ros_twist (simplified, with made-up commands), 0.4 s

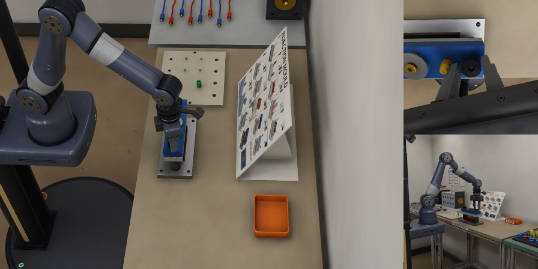R 471 -107 141, -1 0 -100, 29 -96 0, 34. Base. Camera 698 -1220 1523, -8 64 -77, 100 8 -4

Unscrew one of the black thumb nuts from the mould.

twist: {linear: {x: 0.000, y: 0.001, z: -0.001}, angular: {x: 0.00, y: 0.00, z: -0.01}}
gripper: {position: 0.023}
cmd_vel: {linear: {x: 0.000, y: 0.000}, angular: {z: 0.000}}
